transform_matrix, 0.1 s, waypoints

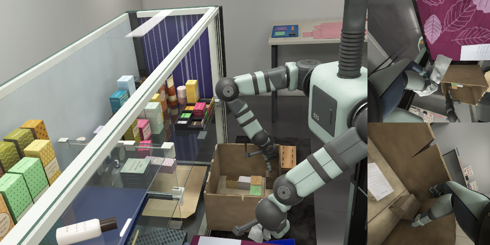R 176 -325 127, -18 6 -98, -36 -93 1, 79, tips 13 -7 104, 18 84 106, 3 85 105, -11 86 102. L 416 226 359, 4 -93 -36, 55 -28 79, 0, tips 9 -37 103, 18 -41 105, 3 -43 108, -10 -38 102. Base. Camera 702 966 1093, -11 -88 -46, -98 19 -11
right matrix: 0.916 -0.358 -0.182 0.176 -0.352 -0.934 0.064 -0.325 -0.192 0.005 -0.981 0.127; gripper: 0.079; thumb: 0.013 -0.007 0.104; index: 0.018 0.084 0.106; middle: 0.003 0.085 0.105; ring: -0.011 0.086 0.102
left matrix: 0.834 0.551 0.036 0.416 0.226 -0.281 -0.933 0.226 -0.504 0.786 -0.359 0.359; gripper: 0.000; thumb: 0.009 -0.037 0.103; index: 0.018 -0.041 0.105; middle: 0.003 -0.043 0.108; ring: -0.010 -0.038 0.102
base: 0.000 0.000 0.000

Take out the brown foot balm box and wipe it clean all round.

right matrix: 0.920 -0.351 -0.177 0.173 -0.346 -0.936 0.060 -0.325 -0.186 0.006 -0.982 0.097; thumb: 0.013 -0.007 0.105; index: 0.018 0.085 0.106; middle: 0.003 0.086 0.105
left matrix: 0.833 0.552 0.036 0.417 0.226 -0.280 -0.933 0.224 -0.504 0.786 -0.358 0.359; thumb: 0.017 -0.063 0.088; index: 0.015 -0.024 0.096; middle: 0.004 -0.029 0.099
